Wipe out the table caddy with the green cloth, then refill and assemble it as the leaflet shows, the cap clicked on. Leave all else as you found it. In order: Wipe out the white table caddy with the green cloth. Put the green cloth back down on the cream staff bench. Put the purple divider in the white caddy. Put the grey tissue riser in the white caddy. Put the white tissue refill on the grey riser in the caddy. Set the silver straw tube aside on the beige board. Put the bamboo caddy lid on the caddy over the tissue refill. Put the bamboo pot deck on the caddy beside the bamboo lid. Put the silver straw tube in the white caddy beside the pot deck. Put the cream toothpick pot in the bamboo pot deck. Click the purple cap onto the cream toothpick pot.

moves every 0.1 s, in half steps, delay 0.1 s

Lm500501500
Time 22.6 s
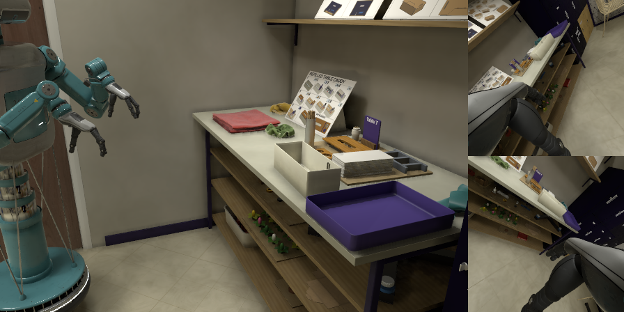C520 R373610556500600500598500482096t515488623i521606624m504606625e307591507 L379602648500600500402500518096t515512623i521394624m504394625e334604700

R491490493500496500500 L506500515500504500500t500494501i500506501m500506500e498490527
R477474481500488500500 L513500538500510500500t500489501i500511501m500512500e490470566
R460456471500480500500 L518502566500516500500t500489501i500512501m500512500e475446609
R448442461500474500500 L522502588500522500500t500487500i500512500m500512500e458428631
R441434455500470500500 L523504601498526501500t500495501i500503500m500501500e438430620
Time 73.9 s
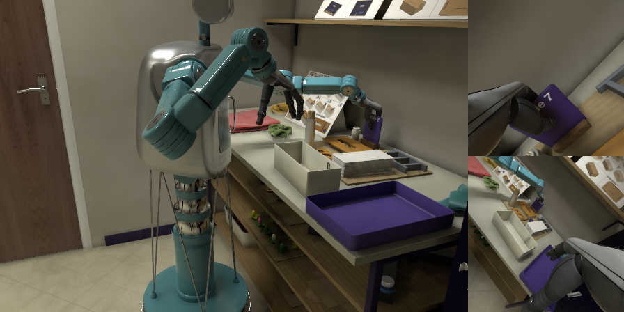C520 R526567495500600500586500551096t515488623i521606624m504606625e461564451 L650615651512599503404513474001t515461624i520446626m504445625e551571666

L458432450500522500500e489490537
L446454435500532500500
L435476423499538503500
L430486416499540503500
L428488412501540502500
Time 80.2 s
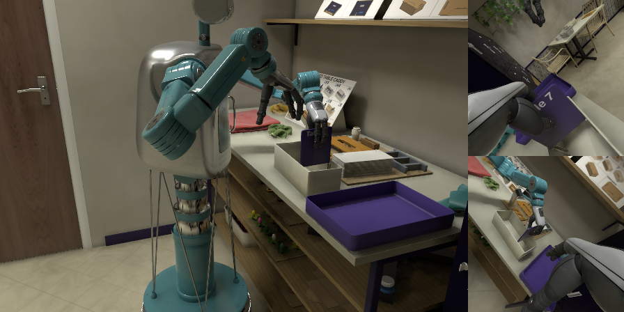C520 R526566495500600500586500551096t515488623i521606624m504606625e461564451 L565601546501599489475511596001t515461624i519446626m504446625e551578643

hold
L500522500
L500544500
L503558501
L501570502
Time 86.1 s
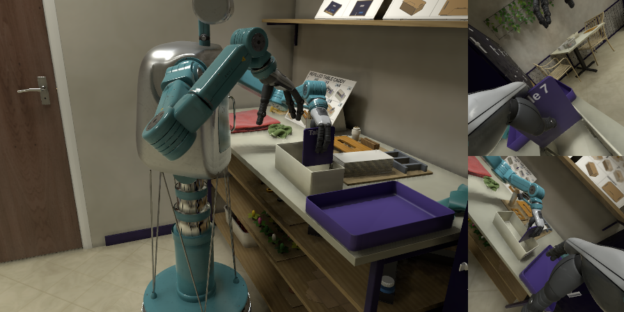C520 R526567495500600500586500551096t515488623i521606624m504606625e461564451 L567606545492597478477520595001t517462624i521446625m504446625e549584646

L499496503499498503500
hold
L500500500500500500500
hold
hold
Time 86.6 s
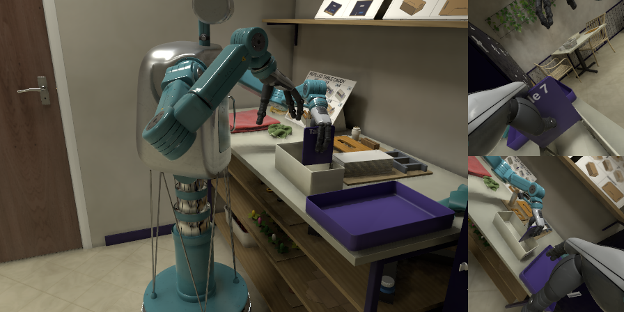C520 R526566495500600500586500551096t515488623i521606624m504606625e461564451 L566605546491597477476520595001t517462624i521446625m504446625e548583647

L500498500
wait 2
L500500500500498500500
hold
L499502503
hold
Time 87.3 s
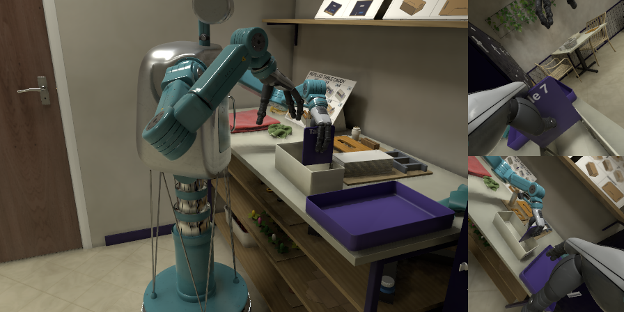C520 R526566495500600500586500551096t515488623i521606624m504606625e461564451 L566605545491597477475520595001t517462624i521446625m504446625e548583646

L500502500
L499504498
L500508500
L500508500
L500506500
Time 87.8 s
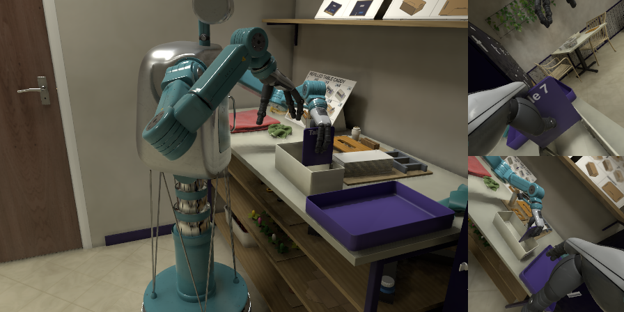C520 R526567495500600500586500551096t515488623i521606624m504606625e461564451 L566606546491597477475520595001t517462624i521446625m504446625e548584647

L500506500
hold
hold
hold
L500516500
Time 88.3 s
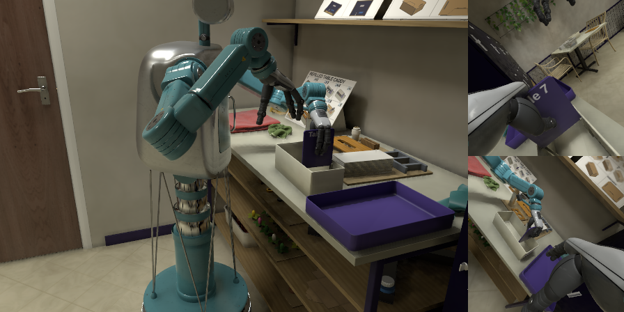C520 R526567495500600500586500551096t515488623i521606624m504606625e461564451 L566607546491597477475520595001t517462624i521446625m504446625e548585647

L500534500
L500546500
L500546500
L498546501
L498544501
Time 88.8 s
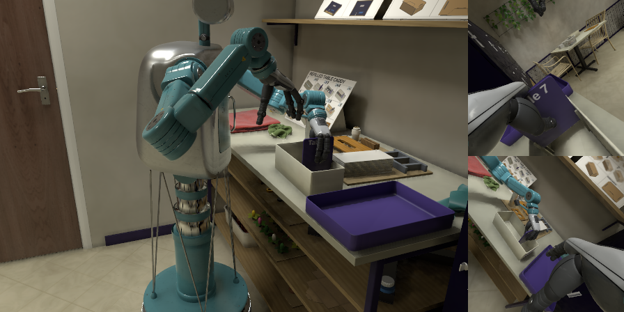C520 R526567495500600500586500551096t515488623i521606624m504606625e461564451 L566616546491597477475520595001t517462624i521446625m504446625e546588647

L500540500t501480493e491510504
L500534500
L500526500
L500520500
L500512500
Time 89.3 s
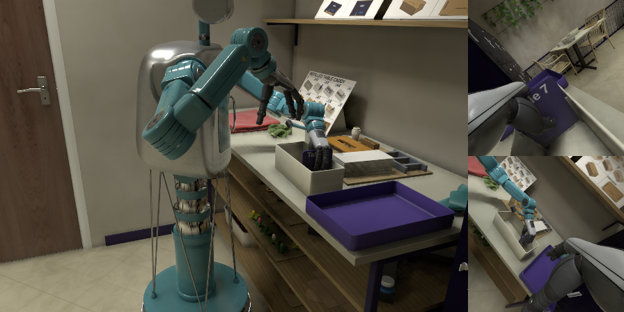C520 R526566495500600500586500551096t515488623i521606624m504606625e461564451 L566625546491597477475520595001t517462625i521446625m504446625e543591648

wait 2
L500504500t500490497i500507498m500504498
Lt500501500i500501500m500501500
Li500499500m500499500
Lt500501500i500498500m500498500
Lt500501500m500497500
Lt500502500i500497500m500497500
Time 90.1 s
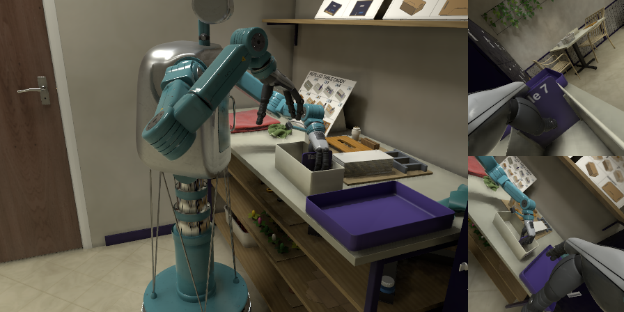C520 R526567495500600500586500551096t515488623i521606624m504606625e461564451 L566627546492597477475520595004t517464625i521444626m504445625e543592647

Lt499508499i500492499m500492500
Lt499508499i500491500m500492500
Li500493500m500493500
Lt499502500
hold
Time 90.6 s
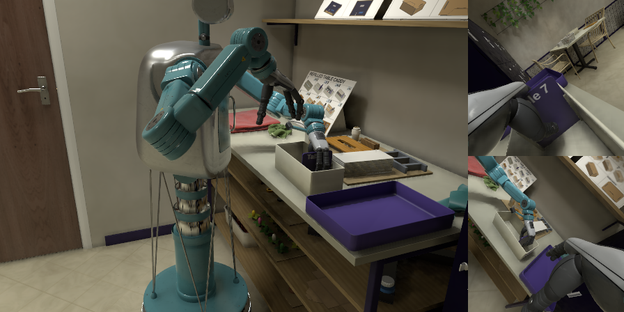C520 R526567495500600500586500551096t515488623i521606624m504606625e461564451 L566627546492597477475520595021t516472624i521436626m504436625e543592647

hold
L499488503
L499462503
L500430500
L501404497
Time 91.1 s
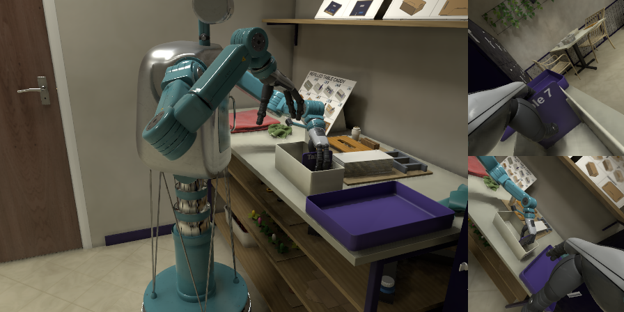C520 R526567495500600500586500551096t515488623i521606624m504606625e461564451 L566622546491597477475520595022t515472624i521435626m504435625e544591648

L504394509
L509394527500498500500
L515420554503496497500
L524456581507496495500
L529490600507494495500
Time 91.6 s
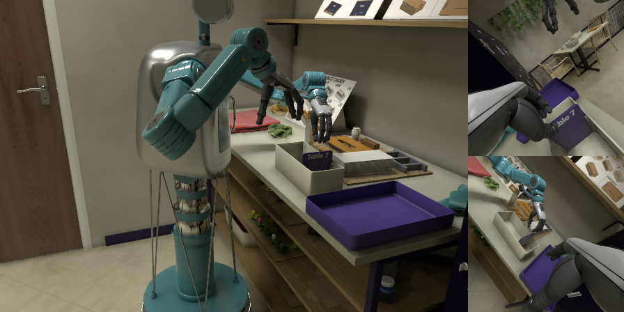C520 R526567495500600500586500551096t515488623i521606624m504606625e461564451 L569598554494597478474520594022t515472624i521435626m504435625e549581651

L530508607507494495500
L531516608507494495500e476490590
L532518608507494495500e472486587
L532518606507494495500
L531518604509494494500
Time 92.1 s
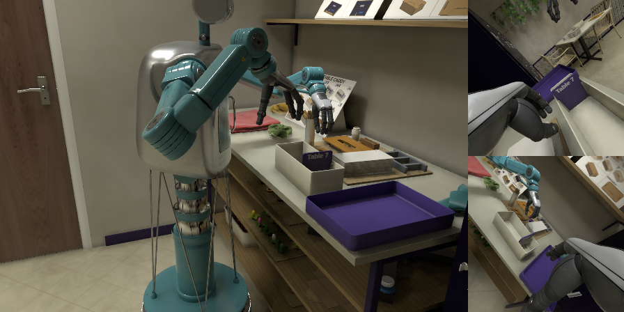C520 R526567495500600500586500551096t515488623i521606624m504606625e461564451 L577600582499599483469516594022t515472624i521435626m504435625e544578673

L526516591507494495500
L520514572506496498500
L514508546504498499500
L509504522
L503502507502498499500
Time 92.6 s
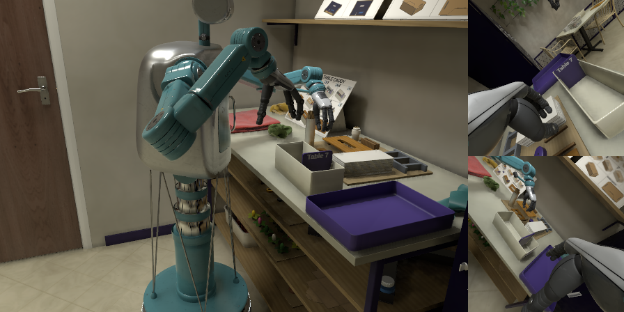C520 R526566495500600500586500551096t515488623i521606624m504606625e461564451 L582604601503599488466513593022t515472624i521435626m504435625e537575688

L501500502
hold
hold
B502497497
B508490487
B517479473
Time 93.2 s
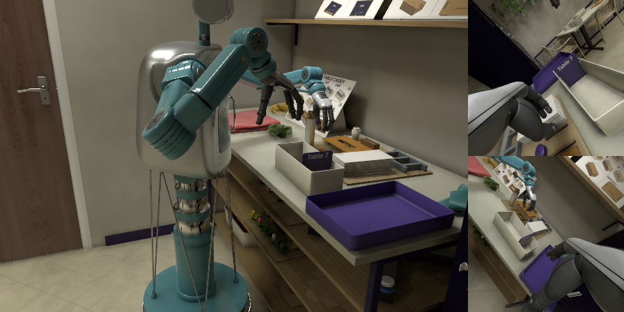C520 R526566495500600500586500550096t515488623i521606624m504606625e461564450 L583604601503599488466512593022t515472624i521435626m504435625e537575687

B525468460
B531459450
B534454443
B535452441
B534454443
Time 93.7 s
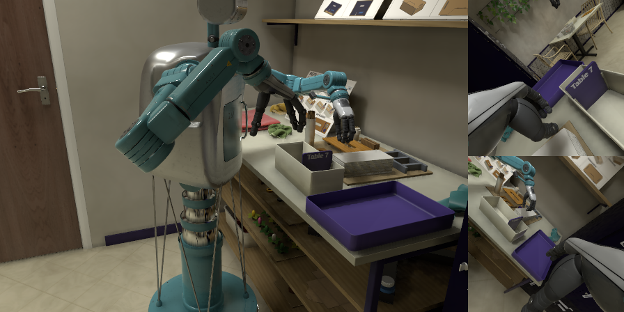C520 R521566464500600500593500536096t515488623i521606624m504606625e450564431 L593604560501599488481512597022t515472624i521435626m504435625e561575653

B531458448
B526465457
B519475469
B510487483
hold
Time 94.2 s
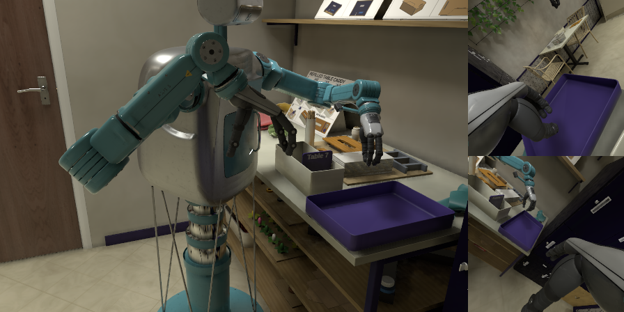C520 R509567430500600500598500519096t515488623i521606624m504606625e433564411 L597604511499599488499512599022t515472624i521435626m504435625e583575609

hold
hold
hold
hold
hold
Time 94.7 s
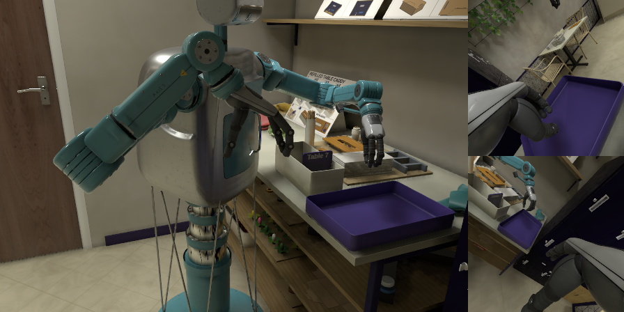C520 R508567430500600500598500518096t515488623i521606624m504606625e432564410 L597604510499599488499512599022t515472624i521435626m504435625e583575608

hold
L515504522501498497500t500503500i500497500m500497500
L533508545503496497500
L552512570505496496500
L561514583504494494500
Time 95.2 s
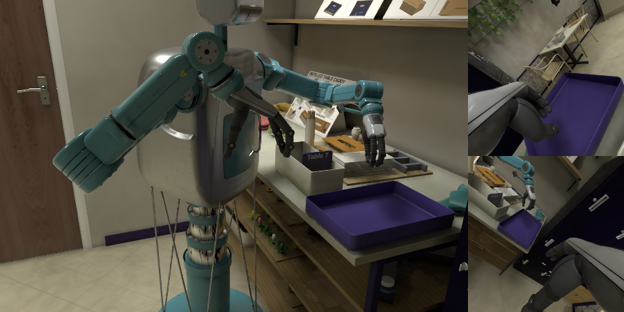C520 R508567429500600500598500518096t515488623i521606624m504606625e432564410 L600604514501599489498511599026t515473624i521433626m504433625e582574611

L565516588504494494500
L566514590504494494500
L566516590506494493500
L566516590506492493500
L566516590506492493500
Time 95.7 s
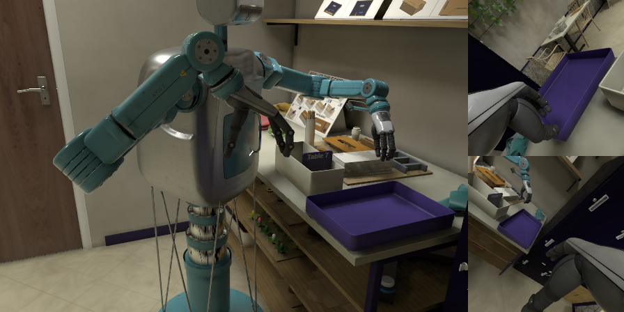C520 R508566429500600500598500518096t515488623i521606624m504606625e432564410 L617608537506600493494507600028t515474624i521432626m504432625e577569624

L567516592506494493500
L566516590506494493500
L566516590506494493500
L566516590508494493500
L566516590508492493500e500490504
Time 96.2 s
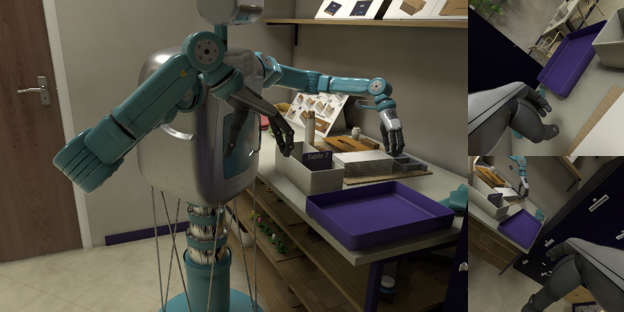C520 R508567429500600500598500518096t515488623i521606624m504606625e432564410 L634612561512599498488503599028t515475624i521432626m504432625e573566631

L566516590506492493500
L566516590506494493500
L565516588508494493500
L564514584508494493500
L553512567506494493500
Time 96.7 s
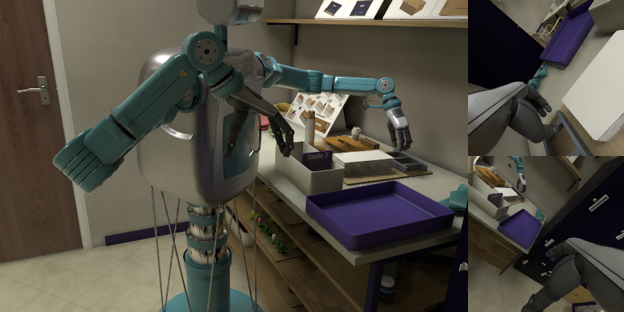C520 R508566429500600500598500518096t515488623i521606624m504606625e432564410 L652617585518598504483499598028t515475624i521432626m504432625e575566629

L536510548
L522506528503498497500
L510500513
hold
hold
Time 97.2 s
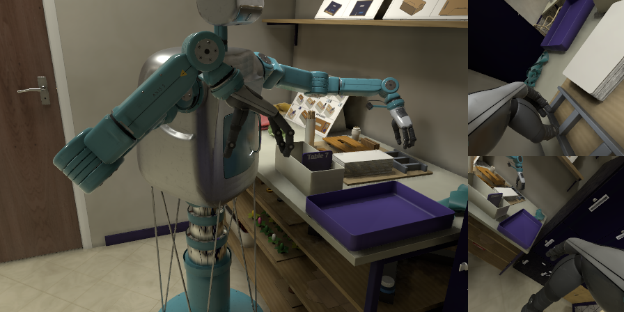C520 R508567429500600500598500518096t515488623i521606624m504606625e432564410 L660619596521597507480497598028t515475624i521432626m504432625e578566623

hold
hold
L500520500500498500500
L502540499
L501552497
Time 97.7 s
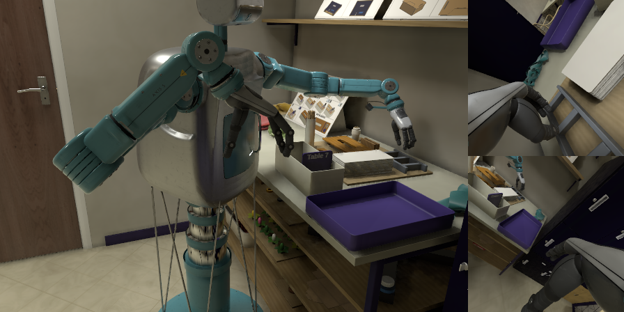C520 R508566429500600500598500518096t515488623i521606624m504606625e432564410 L660621596521597508479497598028t515475624i521432626m504432625e578567623

L500550500
L500542500
L500534500
L499530498
L500526500
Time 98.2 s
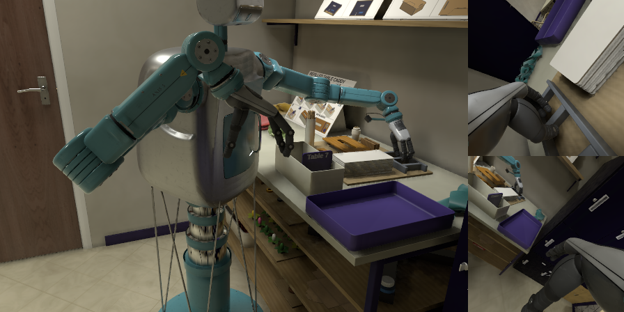C520 R508567429500600500598500518096t515488623i521606624m504606625e432564410 L660632596521597508479497598028t515475624i521432626m504432625e579572619

L500518500
hold
hold
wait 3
L501500502
hold
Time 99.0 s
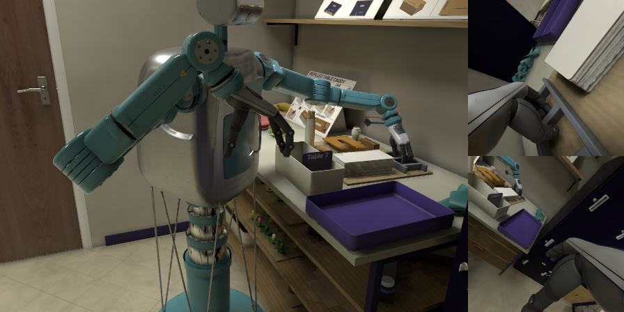C520 R508567429500600500598500518096t515488623i521606624m504606625e432564410 L660635596521597508479497598028t515475624i521432626m504432625e579573618

hold
L500500500
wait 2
Lt500494500i500506500m500505500
hold
Li500506500m500505500
Lt500496500i500506500m500505500
Lt500496500i500506500m500505500
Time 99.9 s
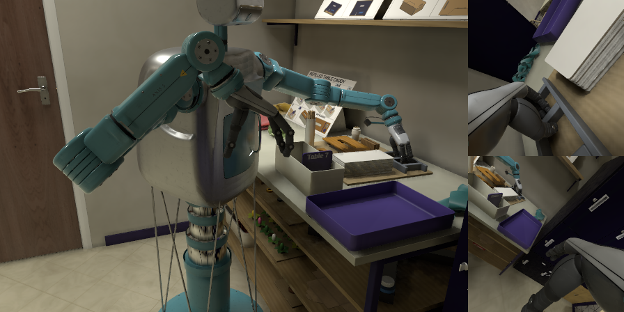C520 R508567429500600500598500518096t515488623i521606624m504606625e432564410 L660635596521597508479497598018t515469624i521437626m504436625e579573618

Lt500496500i500506500m500505500
Lt499500500i500503500m500505500
Li500501499m500503500
Lt500493498i500506498m500501499
Lt501485496i499509497m500502498
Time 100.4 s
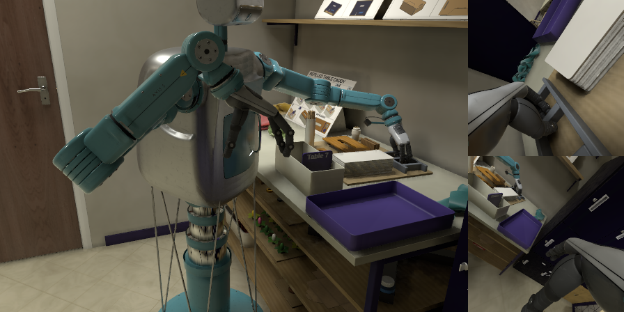C520 R508567429500600500598500518096t515488623i521606624m504606625e432564410 L660635596521597508479497598012t515469625i521442626m504442626e579573618

Lt502481494i499512496m501504498
hold
Lm500505498
hold
L500484500
L498458501
L489428500e487466544
